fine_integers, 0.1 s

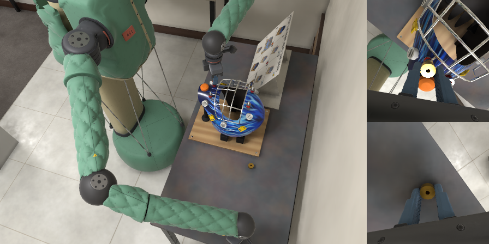R 859 -553 742, 0 0 -100, -34 -94 0, 24. L 546 -42 1018, 0 0 -100, 59 -81 0, 24. Base. Camera 880 -822 2044, -30 44 -85, 90 43 -10
85917,-55350,74169,-30917,5446,-21,2398,54607,-4204,101846,29847,9731,-39,2399,0,0,0

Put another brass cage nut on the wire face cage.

85811,-55151,75327,-30918,5448,-22,0,54610,-4202,101866,29852,9732,-25,0,-2,4,-1
